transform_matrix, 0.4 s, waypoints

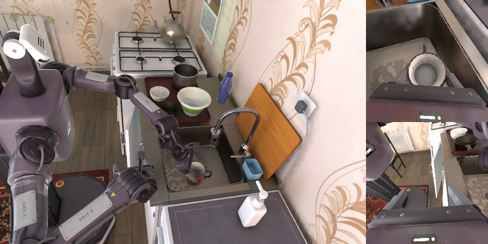R 370 -193 928, -16 82 -54, 99 13 -10, 110. L 660 -175 805, 59 -26 -77, -40 -91 0, 82. Camera 359 -746 1707, 23 69 -69, 97 -21 13
right matrix: 0.011 0.987 -0.158 0.370 0.552 0.125 0.824 -0.193 0.834 -0.096 -0.544 0.928; gripper: 0.110
left matrix: 0.702 -0.404 0.587 0.660 -0.311 -0.915 -0.258 -0.175 0.641 -0.001 -0.767 0.805; gripper: 0.082

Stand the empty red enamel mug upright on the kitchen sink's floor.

right matrix: 0.011 0.987 -0.158 0.370 0.552 0.126 0.824 -0.193 0.834 -0.096 -0.544 0.928
left matrix: 0.700 -0.404 0.588 0.692 -0.311 -0.915 -0.259 -0.163 0.643 -0.001 -0.766 0.757; gripper: 0.073
